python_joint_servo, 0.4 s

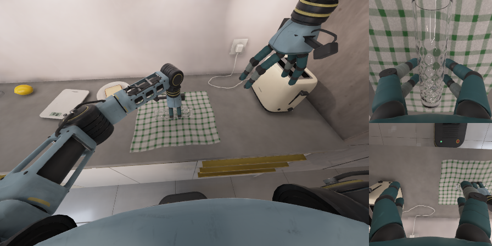R joints -8 136 25 109 -43 86 121, 399 -282 315, 0 0 -100, 0 100 0, 112, tips 19 -66 131, 19 66 131, -19 66 131, -19 -66 131. L joints 71 4 -75 64 66 -93 -124, 529 -8 37, 1 0 -100, 100 0 1, 45, tips 18 32 131, 19 -29 131, -19 -29 131, -19 32 131. Torso joints 758. Base. Camera 125 -10 536, 56 -6 -83, -11 -99 0
right.servo_j([-0.133, 2.369, 0.434, 1.894, -0.755, 1.505, 2.105])
right.gripper.move(0.112)
right.move_thumb(0.019, -0.066, 0.131)
right.move_index(0.019, 0.066, 0.131)
right.move_middle(-0.019, 0.066, 0.131)
right.move_ring(-0.019, -0.066, 0.131)
left.servo_j([1.237, 0.077, -1.303, 1.112, 1.158, -1.626, -2.167])
left.gripper.move(0.045)
left.move_thumb(0.018, 0.032, 0.131)
left.move_index(0.019, -0.029, 0.131)
left.move_middle(-0.019, -0.029, 0.131)
left.move_ring(-0.019, 0.032, 0.131)
torso.move(0.758)
base.move(0.000, 0.000, 0.000)

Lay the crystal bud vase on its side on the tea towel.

right.servo_j([-0.132, 2.368, 0.433, 1.895, -0.755, 1.505, 2.106])
left.servo_j([1.233, 0.076, -1.305, 1.109, 1.155, -1.620, -2.167])
left.gripper.move(0.030)
left.move_thumb(0.019, 0.021, 0.129)
left.move_index(0.019, -0.010, 0.126)
left.move_middle(-0.019, -0.010, 0.126)
left.move_ring(-0.019, 0.014, 0.127)
